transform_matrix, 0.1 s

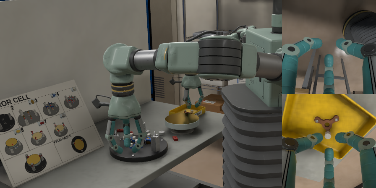R 243 -570 52, 0 0 -100, -67 -75 0, 27, tips 0 -21 146, 19 11 147, -18 11 147. L 534 262 211, 0 0 -100, 0 -100 0, 29, tips 0 23 146, 20 -11 147, -19 -11 147. Base. Camera 491 1294 647, 0 -96 -27, -100 2 -6
right matrix: 0.745 -0.667 -0.003 0.243 -0.667 -0.745 -0.001 -0.570 -0.001 0.003 -1.000 0.052; gripper: 0.027; thumb: 0.000 -0.021 0.146; index: 0.019 0.011 0.147; middle: -0.018 0.011 0.147
left matrix: 1.000 0.000 -0.001 0.534 0.000 -1.000 -0.003 0.262 -0.001 0.003 -1.000 0.211; gripper: 0.029; thumb: 0.000 0.023 0.146; index: 0.020 -0.011 0.147; middle: -0.019 -0.011 0.147
base: 0.000 0.000 0.000

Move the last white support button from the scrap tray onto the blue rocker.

right matrix: 0.745 -0.667 -0.003 0.243 -0.667 -0.745 -0.001 -0.570 -0.001 0.002 -1.000 0.045; gripper: 0.026; middle: -0.018 0.010 0.147
left gripper: 0.030; middle: -0.020 -0.011 0.147
